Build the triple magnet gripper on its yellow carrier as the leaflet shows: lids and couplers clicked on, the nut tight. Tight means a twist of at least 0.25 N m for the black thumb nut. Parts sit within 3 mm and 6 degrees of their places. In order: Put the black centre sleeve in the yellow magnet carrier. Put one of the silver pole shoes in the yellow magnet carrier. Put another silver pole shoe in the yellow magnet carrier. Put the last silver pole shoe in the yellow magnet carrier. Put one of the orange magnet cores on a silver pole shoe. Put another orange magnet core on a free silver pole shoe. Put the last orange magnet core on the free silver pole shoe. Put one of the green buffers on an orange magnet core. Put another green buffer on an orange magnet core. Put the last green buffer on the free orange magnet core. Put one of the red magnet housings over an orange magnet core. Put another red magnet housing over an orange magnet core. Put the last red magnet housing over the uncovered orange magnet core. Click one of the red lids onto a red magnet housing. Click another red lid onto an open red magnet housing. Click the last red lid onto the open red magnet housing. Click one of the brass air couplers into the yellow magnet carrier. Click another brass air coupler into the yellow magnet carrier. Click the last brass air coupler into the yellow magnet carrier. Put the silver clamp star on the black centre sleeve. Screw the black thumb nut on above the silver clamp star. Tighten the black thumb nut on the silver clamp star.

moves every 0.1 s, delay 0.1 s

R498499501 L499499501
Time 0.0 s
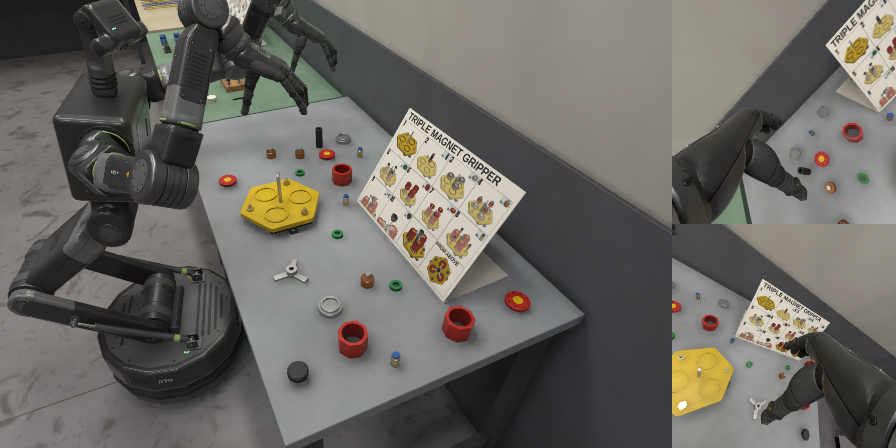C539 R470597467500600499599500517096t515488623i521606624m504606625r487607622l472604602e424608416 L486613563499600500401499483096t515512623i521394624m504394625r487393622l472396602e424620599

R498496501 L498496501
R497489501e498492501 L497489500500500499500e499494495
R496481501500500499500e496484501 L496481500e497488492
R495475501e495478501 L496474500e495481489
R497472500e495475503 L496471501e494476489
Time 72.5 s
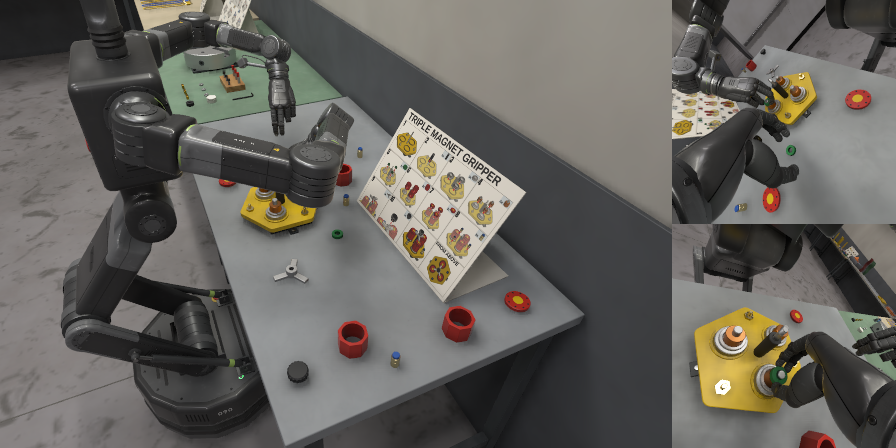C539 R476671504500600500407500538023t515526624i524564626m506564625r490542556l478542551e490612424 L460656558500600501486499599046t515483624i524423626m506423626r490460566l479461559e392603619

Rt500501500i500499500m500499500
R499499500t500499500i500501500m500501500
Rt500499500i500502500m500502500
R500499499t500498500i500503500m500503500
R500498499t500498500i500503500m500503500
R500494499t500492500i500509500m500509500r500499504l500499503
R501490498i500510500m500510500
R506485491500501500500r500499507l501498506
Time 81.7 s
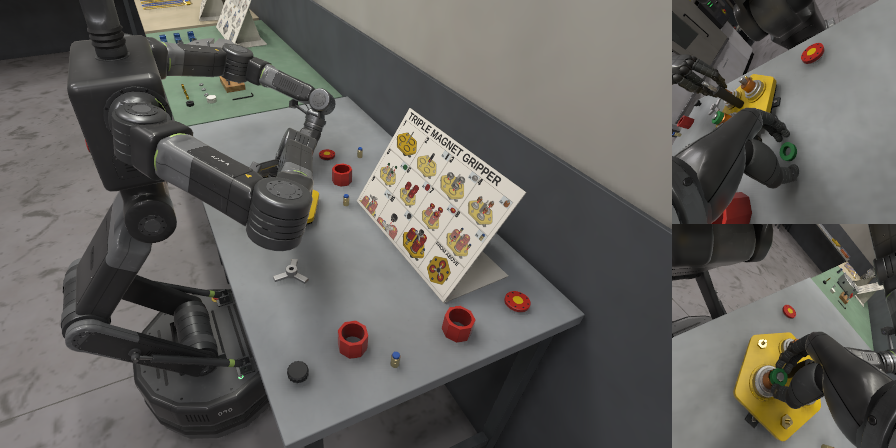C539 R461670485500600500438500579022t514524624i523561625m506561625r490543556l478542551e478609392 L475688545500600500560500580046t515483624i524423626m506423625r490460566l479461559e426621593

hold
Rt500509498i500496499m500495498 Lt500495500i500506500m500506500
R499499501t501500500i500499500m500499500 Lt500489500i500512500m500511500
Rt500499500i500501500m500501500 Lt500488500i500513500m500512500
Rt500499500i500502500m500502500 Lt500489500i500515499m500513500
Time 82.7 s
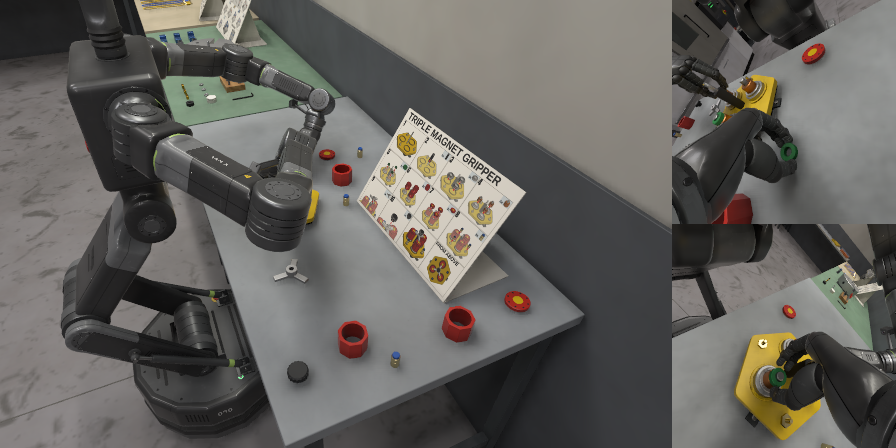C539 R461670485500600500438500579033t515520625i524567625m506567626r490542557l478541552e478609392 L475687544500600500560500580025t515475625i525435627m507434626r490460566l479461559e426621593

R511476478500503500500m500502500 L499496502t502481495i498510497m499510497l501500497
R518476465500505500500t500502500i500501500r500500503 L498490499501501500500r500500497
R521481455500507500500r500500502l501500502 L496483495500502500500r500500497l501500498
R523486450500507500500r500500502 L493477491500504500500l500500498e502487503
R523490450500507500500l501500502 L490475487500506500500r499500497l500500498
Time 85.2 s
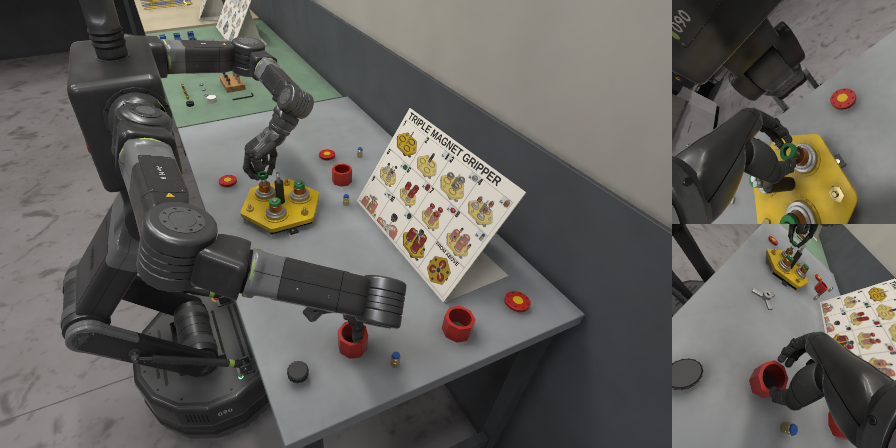C539 R509673385500600501484499599040t515519625i524574625m506574626r490541566l479539559e446599364 L453665507500600500592500538022t515473624i524436626m505435626r490457555l478458551e438611580

hold
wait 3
R500498502
hold
hold
R499499501
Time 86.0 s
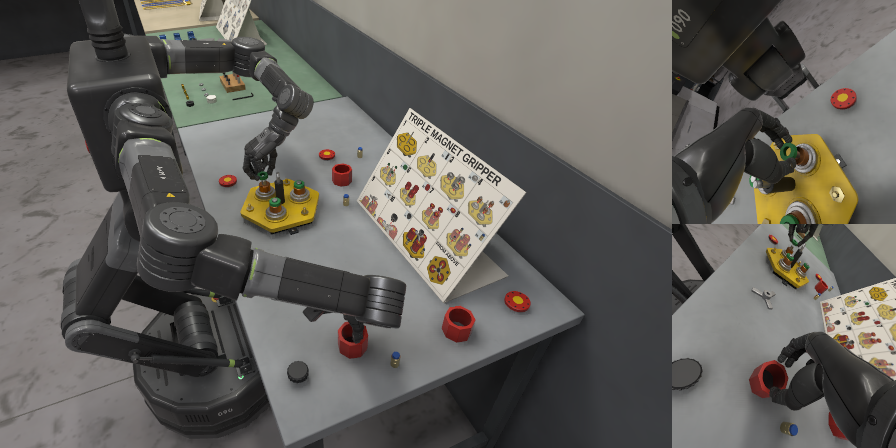C539 R509674385500600500485500599040t515519625i524574625m506574626r490541566l479539559e447599364 L452665507500600500592500538022t515473624i524436626m505435626r490457555l478458551e438611580

Lt500483495m501510496
hold
Rt500495500i500505500m500505500 L500500501
R499499501t500489500i500511500m500511500 L500502501
R499501501t500484500i500516500m500515500 L500503502
R499502501 L500503501
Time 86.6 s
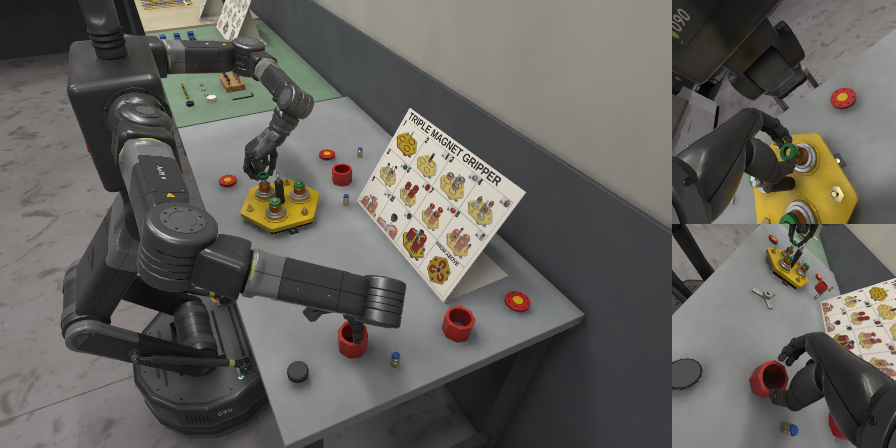C539 R509674386500600500484500599049t515515625i524579625m506579626r490541566l479539559e447599364 L453665507500600500592500538023t513473624i524436626m507435626r490457555l478458551e438611580

R499504501 L499504501
R499506500 L499505501
R499508500m500501500 L499506501
R500510501 L499507501
R500510501 L499507501
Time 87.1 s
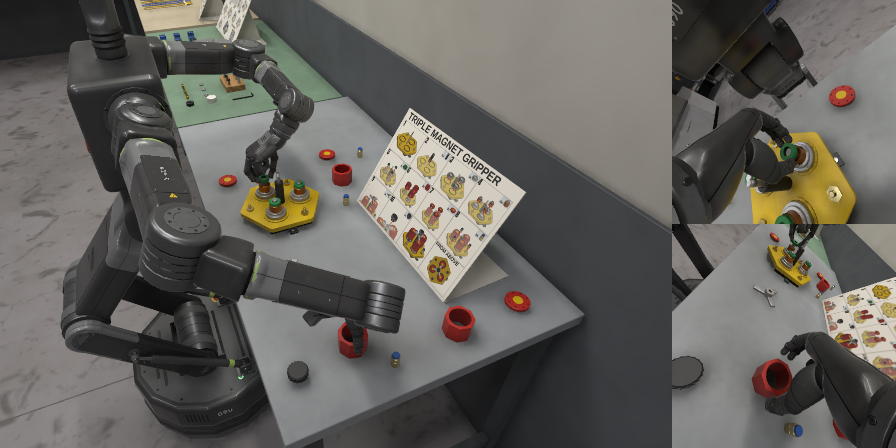C539 R509677385500600500484500599073t515502625i524591625m506590626r490541566l479539559e447600365 L453668508500600500592500539023t513473624i524436626m507435626r490457555l478458551e438613579

R499509501 L500506501
R499505500 L500505501t503483496i499508498m499510496
hold
R499499501
Lt503482495
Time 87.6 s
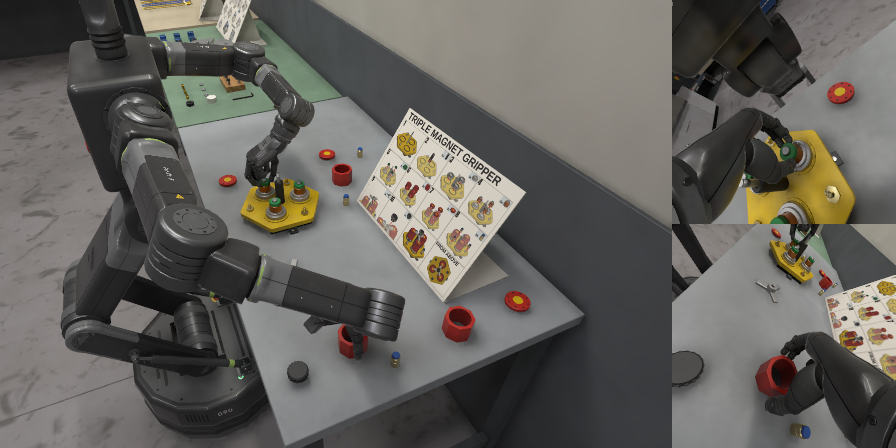C539 R509681385500600500485500599073t515502625i524591625m506591626r490541566l479539559e449601365 L453671508500600500592500538023t514473624i524436626m507436626r490457555l478458551e438614579

hold
Rt500502500i500497500m500497500 Lt502486496i499505498m500507497
Rt500507500i500491500m500492500 L499500501t500495499i500502499m500502499
Rt500511500i500487500m500488500 Lt500501500i500499500m500499500
Rt500510500i500487500m500488500 L499499501t500501500i500499500m500499500
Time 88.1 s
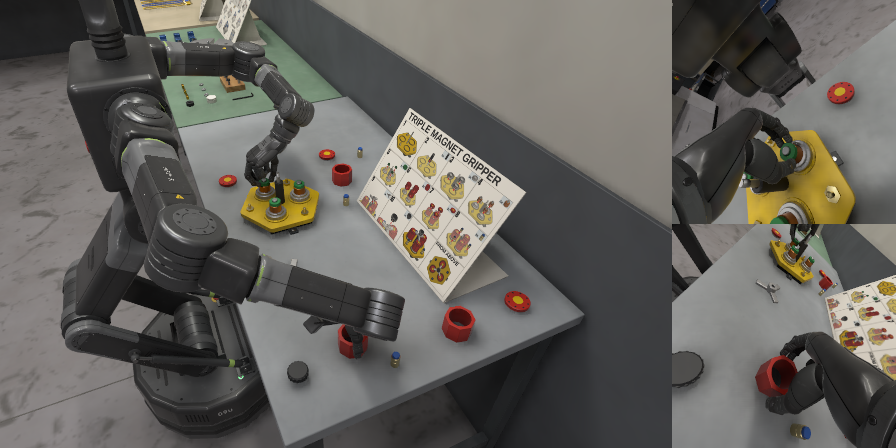C539 R509681385500600500484500599064t515506625i524585625m506585626r490541566l479539559e449601365 L453671508500600500592500538024t514474624i525436625m507435625r490457555l478458551e438614579

Rt500510500m500488500 Lt500502500i500498500m500498500
Rt501503500i500499500m500499499 Lt500502500i500498500m500498500
Rt501512499i499497499m500497498r500500497l500500498 L500498501t500505500i500493500m500494500r500501501l500501501
Rt502521497i499493499m500493497l501500497 L500495501t501510500i499488500m500489500r500501502
R499498501t501522497i499490499m500491498r500500497 L501490501500499500500t501514500i499485500m500485500r500501505l501502505
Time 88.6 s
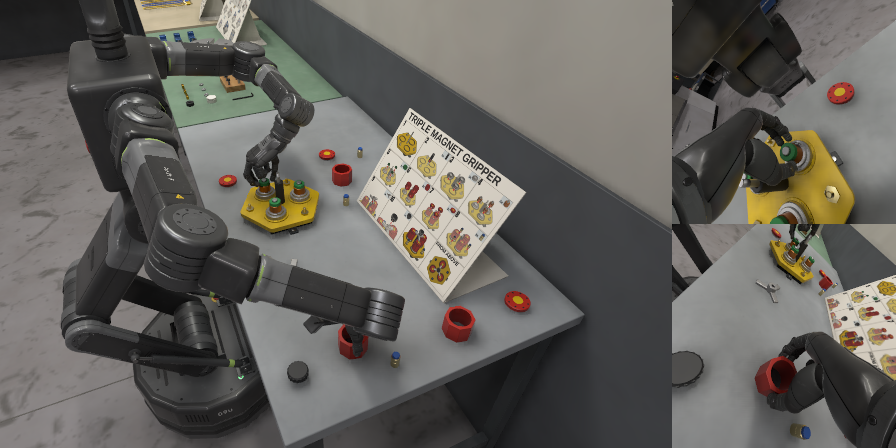C539 R509681385500600500485500599054t515511625i524580625m506580625r490541565l478539558e449601365 L453670508500600500592500538034t514478624i524430626m507430626r490457556l478458551e438614579

R499493502t501523497i499487499m500488498r500500497l501501497 L505483504500495500500t501516500i499483500m500484500r500503505l500501503
R498488505500499499500m500487497r500500497 L510478507500491500500t501513500i500486500m500486500r500502506l501501506
R493481514500497499500r500500497l500500498 L516478509500487500500m500492500r500500504e498486508
R487477524500496500500r500500497l500500498 L520482511500484500500t500503500r500499503l501501504
R482476535500494500500 L522486512500483499500r500500502
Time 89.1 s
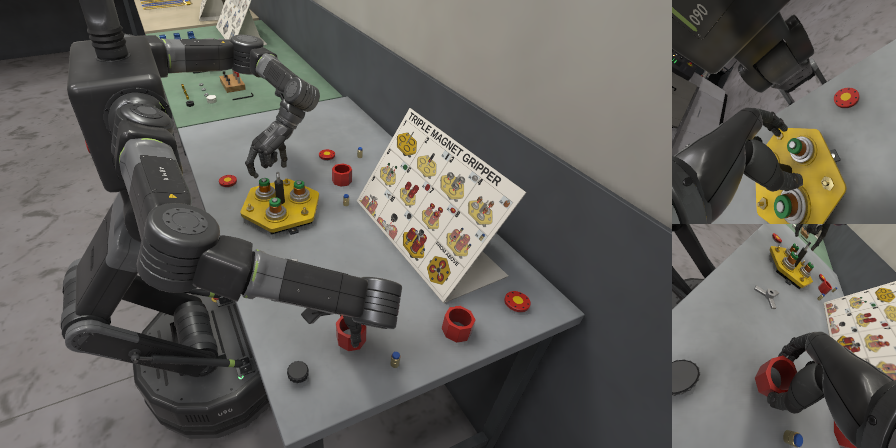C539 R508678388501600500483500598053t515511625i524579626m506579625r490541561l479540555e447600364 L457662510500600500587500549072t515497624i524410626m507410626r490460563l479460558e437610582

R479478542500492500500t501523496r500501497l500501498 L522489512500482499500r500500502
R477479546500491500500 L523490512500482500500
R477481546500492500500 L523492512500482500500r500500501
R476484547500492501500r499501499l500501499 L522494512500482500500e497493506
R475485548501491501500 L522495512500483499500
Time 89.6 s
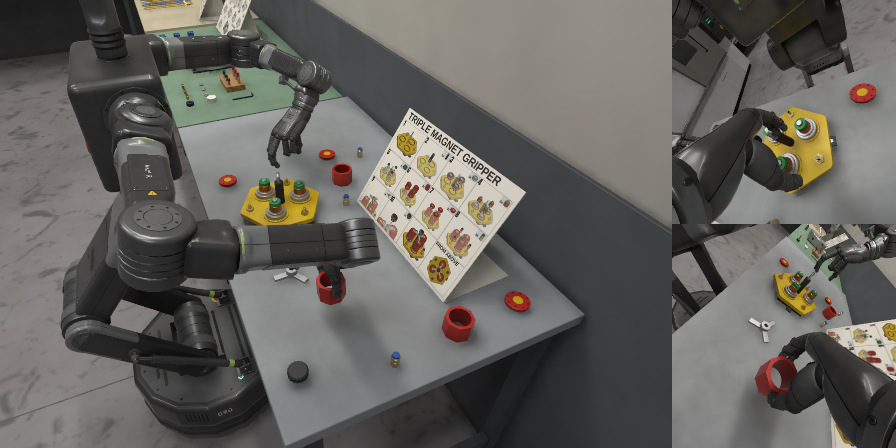C539 R497666411501600500469501595053t515511624i524579626m506579625r490541557l479541552e441596362 L471657516500600501565500576073t515497624i524409626m507410626r490460566l479461559e435607586

R475486548501491500500 L522496512500483499500
R474486549500491500500r500501499 L523497513500482499500
R474486550500491500500 L523498513500482500500
R475487549501491500500 L522499512499482500500
R476488548501491500500 L522500511500482499500
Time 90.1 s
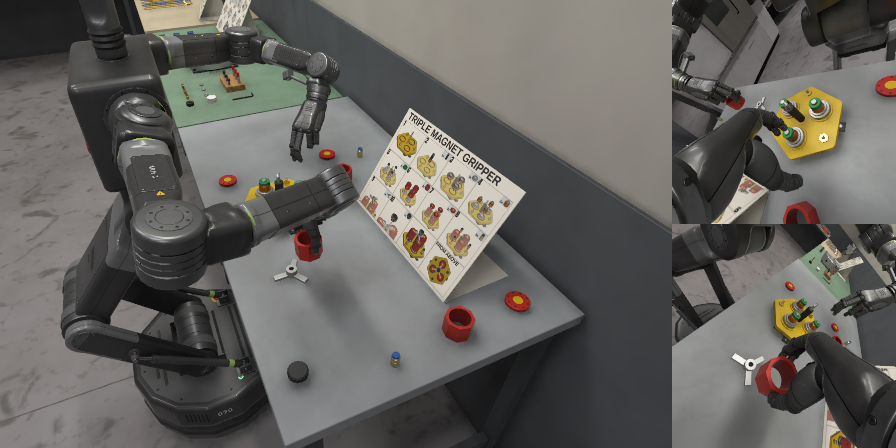C539 R484660436501600500453501588053t515511624i524579626m506579625r490543556l478542551e445598363 L483655523500600501538499593073t515497624i524409626m507410626r490460566l479461559e433606589

R475490549500491500500 L523501512500482499500
R476491549500491500500e530507519 L523502512500483500500e500497500
R476492548501491500500e533506524 L522504512500483500500
R475493549501491500500 L522505512500482499500
R475495548500491500500 L521507512500482499500
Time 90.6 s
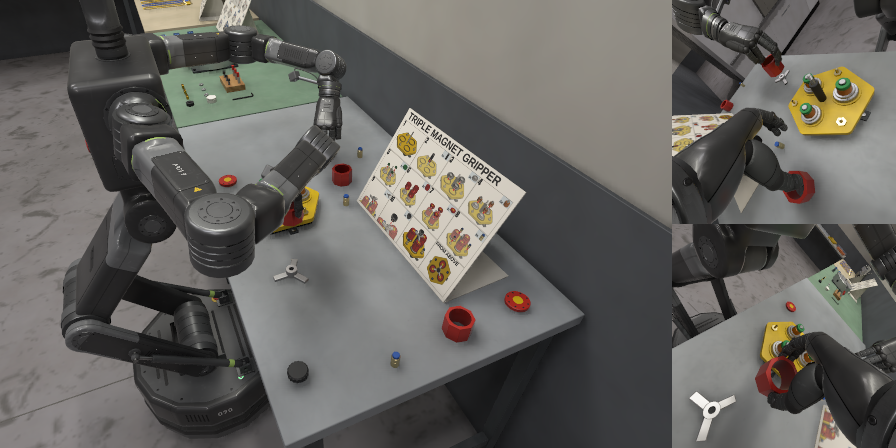C539 R473656461501600500439501580053t515511624i524579626m506579625r490543556l478542551e460602372 L495657529500600501507499600073t515497624i524409626m507410626r490460566l479461559e433605589

R476497547500492500500 L521509513500482499500
R478501543500492500500 L520511512500483500500
R481507534501494500500e524507532 L518515510500485500500
R486512523501496500500 L516519508500487499500
R492518512501498500500 L510523505500491499500
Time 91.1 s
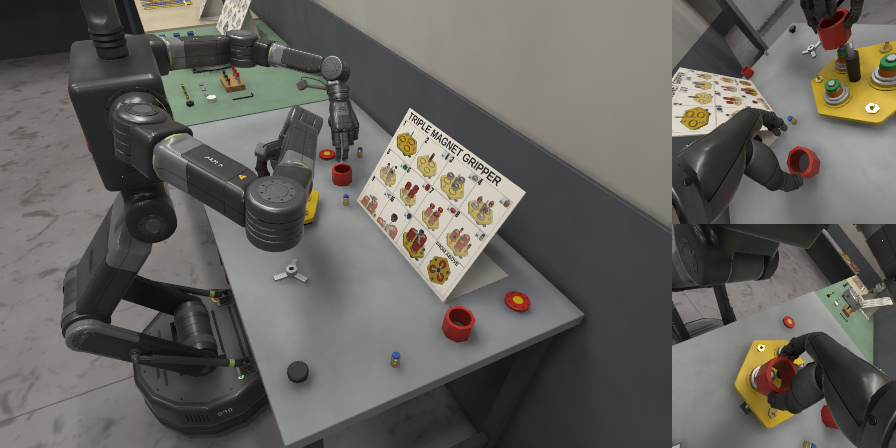C539 R462657482501600500429501571053t515511624i524579626m506579625r490543556l478542551e477607390 L506664534499600500477500597073t515497624i524409626m507410626r490460566l479461559e433608589

R496522505 L504524502e500510496
R498519501 L500520500
R499512500t503523497i498488498m500489498 L499513500
R499505500
R499501500 L499500501
